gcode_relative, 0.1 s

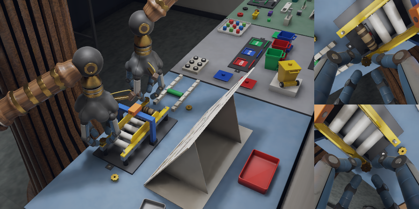R 352 -146 97, 0 0 -100, 1 -100 0, 37, tips 0 -29 179, 28 0 179, 0 28 179, -29 0 179. L 350 111 103, 0 0 -100, 17 -99 0, 36, tips 0 28 179, 28 0 179, 0 -28 178, -28 0 179. Base. Camera 917 -655 827, -43 64 -63, 84 54 -3

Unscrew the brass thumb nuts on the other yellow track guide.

T1 G91 G1 X-0.6 Y0.7 Z-4.5 A0.0 B0.1 C-5.9 S29.2
T1 M100 (thumb) 0.0 2.0 0.0
T1 M100 (index) -2.7 0.0 -0.1
T1 M100 (middle) 0.0 -2.6 0.0
T1 M100 (ring) 2.5 0.0 0.0
T2 G91 G1 X-0.5 Y0.6 Z-5.6 A0.0 B0.0 C-9.3 S36.3
